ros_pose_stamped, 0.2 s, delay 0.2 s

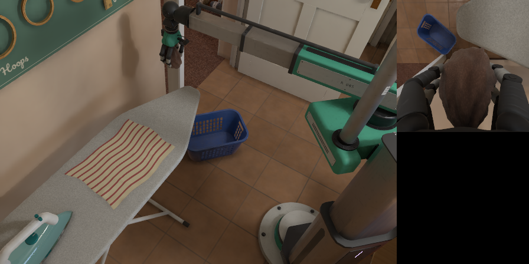R 635 659 1026, 0 0 -100, -72 69 0, 73, tips 18 -41 148, 18 48 149, -18 39 149, -18 -55 150. Camera -599 818 2054, 60 -15 -79, -20 -98 3
pose: {position: {x: 0.6354, y: 0.6593, z: 1.0260}, orientation: {x: -0.392, y: 0.920, z: 0.002, w: 0.000}}
gripper: {position: 0.0727}
thumb: {thumb_x: 0.0182, thumb_y: -0.0412, thumb_z: 0.1481}
index: {index_x: 0.0184, index_y: 0.0475, index_z: 0.1492}
middle: {middle_x: -0.0184, middle_y: 0.0392, middle_z: 0.1487}
ring: {ring_x: -0.0184, ring_y: -0.0546, ring_z: 0.1496}

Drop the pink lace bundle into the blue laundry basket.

pose: {position: {x: 0.6815, y: 0.5988, z: 1.0261}, orientation: {x: -0.314, y: 0.949, z: 0.000, w: 0.001}}
gripper: {position: 0.0576}
thumb: {thumb_x: 0.0182, thumb_y: -0.0373, thumb_z: 0.1478}
index: {index_x: 0.0184, index_y: 0.0342, index_z: 0.1488}
middle: {middle_x: -0.0184, middle_y: 0.0333, middle_z: 0.1484}
ring: {ring_x: -0.0184, ring_y: -0.0402, ring_z: 0.1504}
